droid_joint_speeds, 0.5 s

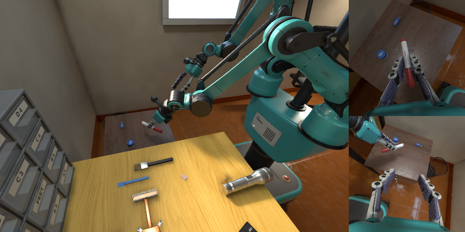R joints 22 17 156 21 56 145, 509 -290 792, 63 7 -78, 11 -99 0, 68. L joints -24 60 141 17 60 151, 682 -178 663, 35 -43 -83, -75 -66 3, 16. Torso joints 5. Camera 768 431 1228, -25 -73 -64, -96 29 4

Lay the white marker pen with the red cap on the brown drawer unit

[0.00, 0.00, 0.00, 0.00, 0.00, 0.00, 0.42, -0.08, 0.36, 0.00, -0.06, -0.03, 0.07, 0.94, 0.000]
